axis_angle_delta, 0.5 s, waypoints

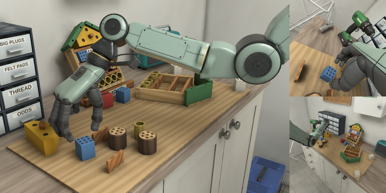R 620 401 85, -1 0 -100, 22 97 0, 53, tips 19 21 148, 31 92 150, 8 93 150, -13 48 80. Base. Camera 61 805 469, 60 -69 -40, -76 -65 0

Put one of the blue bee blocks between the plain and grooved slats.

position: -0.8 0.1 -2.3; rotation: 0.61 -0.67 -0.42 0.3; gripper: 5.3; thumb: 0.0 0.0 0.0; middle: 0.0 0.0 0.0; ring: 0.0 0.0 0.0
base: 0.0 0.0 0.0
